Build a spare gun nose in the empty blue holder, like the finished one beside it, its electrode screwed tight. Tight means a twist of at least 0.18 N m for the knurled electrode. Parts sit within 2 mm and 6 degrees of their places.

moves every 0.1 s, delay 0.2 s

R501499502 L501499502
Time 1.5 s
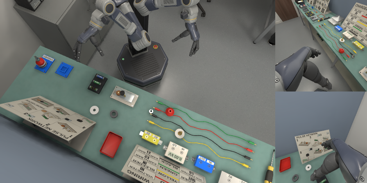C570 R439700368506580440407483468096t515488623i521606624m504606625r487607622l472604602e500730411 L555721393457586473421479558096t515512623i521394624m504394625r487393622l472396602e504715460

hold
Ri501500500r500489501l500498501
R500499501i502500500m501500500r500458494l502476507 L500500501
Rm502500500r502436467l506446496
Rr503448447l507438468
Ri501500500r502476456l504462454
Rl502488462
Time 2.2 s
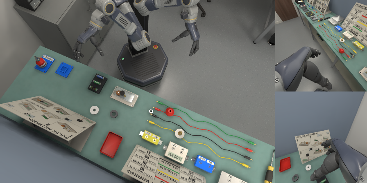C570 R439700368506580440407483468096t515488623i523605624m505606625r488564614l474578609e500730411 L555721393457586473421479558096t515512623i521394624m504394625r487393622l472396602e504715460

Rl500500484
Rr500501495l501500495
Rr500500498 B502502497
Rr500500498 B508507490
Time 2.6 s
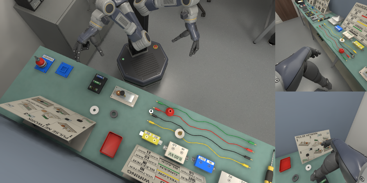C570 R439700368506580440407483468096t515488623i524605624m506606625r490540570l479539562e500730411 L555721393457586473421479558096t515512623i521394624m504394625r487393622l472396602e504715460

Rr500500498l500500499 B516513481
Rr500500498 B524519472
B531525463
B537530455
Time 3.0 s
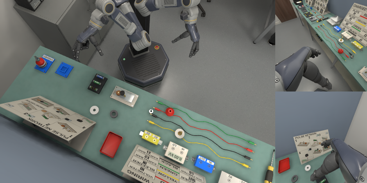C570 R438700369504580440406484472096t515488623i524605624m506606625r490540567l479539560e502730408 L555721389456586475424479561096t515512623i521394624m504394625r487393622l472396602e509715456

B543534448
B548536443
B551539439
B553540437
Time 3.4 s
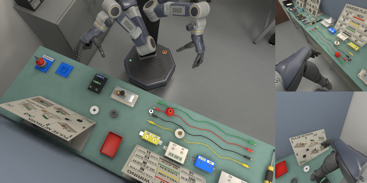C570 R440700368497580440403483483096t515488623i524605624m506606625r490540566l479539559e507730401 L559721374453586480432479570096t515512623i521394624m504394625r487393622l472396602e519715448

B554541436
B553540436
B551539438
B548537442
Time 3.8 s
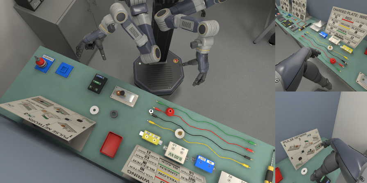C570 R442700367484580442401483504096t515488623i524605624m506606625r490540566l479539559e514730383 L559721348450586491448479583096t515512623i521394624m504394625r487393622l472396602e537715426

B544534448
B538530454
B532526461
B525521469
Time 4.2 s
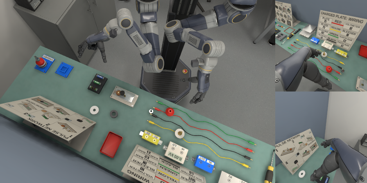C570 R443700366475580445403483519096t515488623i524605624m506606625r490540566l479539559e516730373 L555721329449586499462479590096t515512623i521394624m504394625r487393622l472396602e545715413

B518514478
B510508488
hold
hold
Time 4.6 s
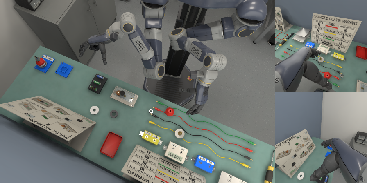C570 R443700365470580448406483529096t515488623i524605624m506606625r490540566l479539559e517730364 L552721317449586504471479593096t515512623i521394624m504394625r487393622l472396602e549715402

hold
hold
hold
R504492495501496502500t500503501i500494501m500497500 L513504497498500497500
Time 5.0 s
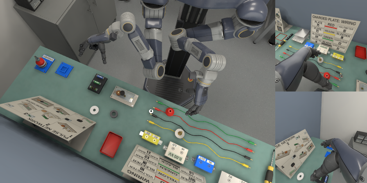C570 R443700366470580448406483529096t515488623i524605624m506606625r490540566l479539559e517730364 L551721318449586504471479593096t515512623i521394624m504394625r487393622l472396602e550715402

R506486491503492504500t500511501i500492501m500488500 L525507496495501494500
R510486483504488506500t500512501i500493501 L536510494492501491500
R515490475504485508500t500506500i500495500m500495500 L543512493491501489500
R518496471504483508500t500501500i500498500 L547513492490501489500e515524493
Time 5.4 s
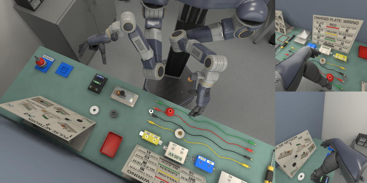C570 R444697363471580448405479521089t515495625i524598625m506599625r490540566l479539559e517728363 L558723316455589500471486595096t515512623i521394624m504394625r487393622l472396602e552720400

R519501470503483508500t500506501i500496500m500496500r500500499 L548514492490501489500e516524494
R519504471502483507500t500502500i500498500m500497500r500501500 L547514493491501489500e519525495
R520506473502483507500t500506500i500498500r500500499 L547513493491501489500e523527495
R520508474502482507500t500498500i500501500r500500501 L547513494490501489500e525527498
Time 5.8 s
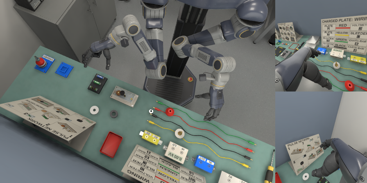C570 R451696350475580446406467496078t515501625i524594626m506594625r490540566l479539559e522733367 L578730312470595487472504596096t515512623i521394624m504394625r487393622l472396602e559731397

R521510475501482507500t500498500i501500500r500500501 L548513495490501489500
R522511475501483506500i501500500r500500501 L548513496490501489500
R523512476501483506500i500499500r500500499 L548514497490500490500
R523513477501482505500r500500499 L548514498491500490500
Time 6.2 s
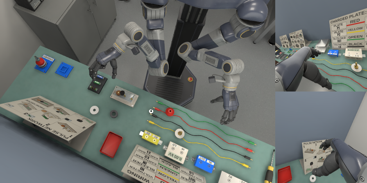C570 R460700338481579442414458470078t515501625i524594626m506593625r490540567l479539559e525741376 L599735308486595474476522594096t515512623i521394624m504394625r487393622l472396602e572743397

R523514478500482505500 L547514499491501490500e539522517
R524515478500482505500 L543514500490501491500e529514522
R524516479501482504500 L539514501490501492500e513505521
R524517480501482504500 L530516502492500493500e497497516
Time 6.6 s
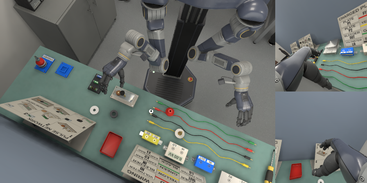C570 R471706327490579440429452449078t515500625i524593626m506593625r490540566l479539559e526748386 L621742306500592461482539590096t515512623i521394624m504394625r487393622l472396602e588753404

R524517481501482504500 L521516503495500494500
R525518482501482503500 L511511503497500497500
R525518483501482503500
R526519485501481504500
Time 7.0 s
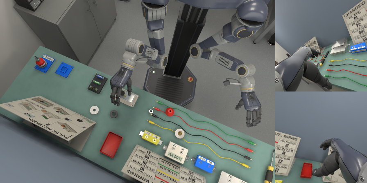C570 R482714318502580441448450431078t515500625i524593626m506593625r490540566l479539559e525752393 L632748306508587451487550586096t515512623i521394624m504394625r487393622l472396602e587752409

R527520485501481504500
R527520486501482504500
R528521487501482504500
R528521487501482503500
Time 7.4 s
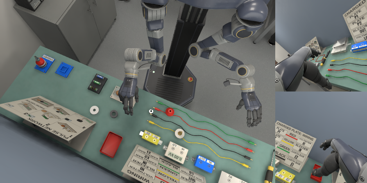C570 R492722311512582444470449419078t515500625i524593626m506593625r490540566l479539559e524754397 L633748306508587450487550585096t515512623i521394624m504394625r487393622l472396602e586751409

R528522488502482503500
R529522489501482504500
R529522490501482505500
R530522491500482504500e503499499
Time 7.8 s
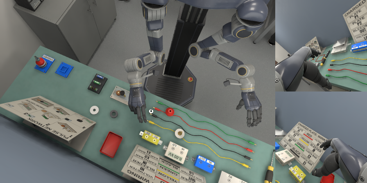C570 R506733305523584452499451413078t515500625i524593626m506593625r490540566l479539559e522755400 L633748306508587451486550586096t515512623i521394624m504394625r487393622l472396602e586751409

R530523492500482504500
R530523493499483504500
R530523494499483504500
R531524495499482504500
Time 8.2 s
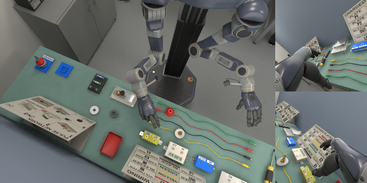C570 R520743301529586459526452416078t515500625i524593626m506593625r490540566l479539559e523755400 L633748306508587451486550586096t515512623i521394624m504394625r487393622l472396602e586751409

R531525495498482504500
R531525496497482503500
R530525497497482503500
R528524497497483503500
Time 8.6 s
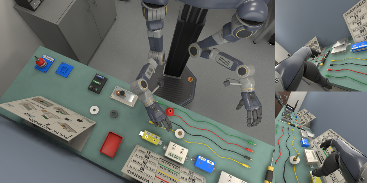C570 R533754298534587466550452428078t515500625i524593626m506593625r490540566l479539559e523754398 L633748306508587451486550586096t515512623i521394624m504394625r487393622l472396602e586751409

R526522497496485502500
R521518497497488501500
R515513497498491500500
R507507498498495500500 L500500501
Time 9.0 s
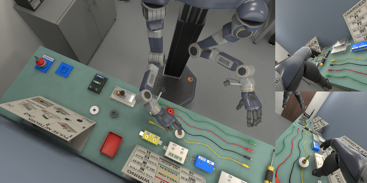C570 R544763297538587470566451443078t515500625i524593626m506593625r490540566l479539559e523753395 L633748306508587451486550586096t515512623i521394624m504394625r487393622l472396602e586751409

R502502500
hold
hold
hold
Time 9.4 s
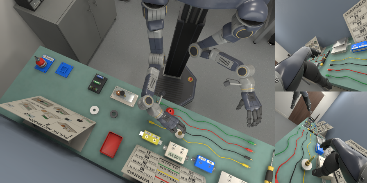C570 R548767295541587471571450450078t515500625i524593626m506593625r490540566l479539559e523752393 L633749306508587451486550586096t515512623i521394624m504394625r487393622l472396602e586751409

hold
R500499502 L500499502
hold
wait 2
R508509495504500506500
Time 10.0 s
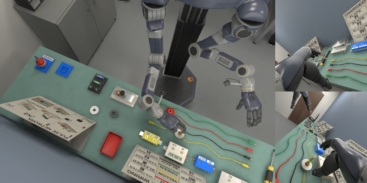C570 R548767296540587471571450450078t515500625i524593626m506593625r490540566l479539559e523752394 L633748307508587451486550586096t515512623i521394624m504394625r487393622l472396602e586751410

R515519489509500512500
R517522487510500514500
R515522489509500514500
R513522492509500514500
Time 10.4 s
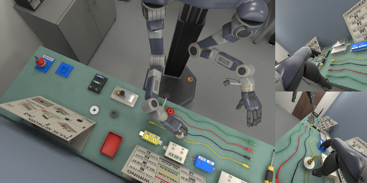C570 R553774292528594481577466446078t515500625i524593626m506593625r490540566l479539559e525749388 L633748307508587451486550586096t515512623i521394624m504394625r487393622l472396602e586751410

R510522494510500514500
R507522495510500514500
R505522497509500513500
R503518499505500508500
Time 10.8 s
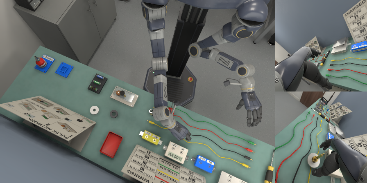C570 R557785289508600496582492443078t515500625i524593626m506593625r490540566l479539559e527744380 L633748307508587451486550586096t515512623i521394624m504394625r487393622l472396602e586751410

R501512501501500503500
R499507502
R499505502
hold
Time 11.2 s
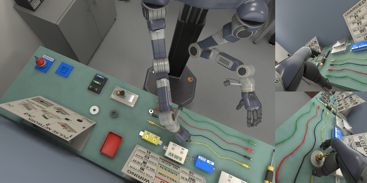C570 R557791289500600501582501443078t515500625i524593626m506593625r490540566l479539559e528742377 L633749306507587451486550586096t515512623i521394624m504394625r487393622l472396602e586751410

hold
hold
Rt500507500i500492500m501492500
R500499501t500511500i500489500m501488500
Rt500511500i500489500m500488500
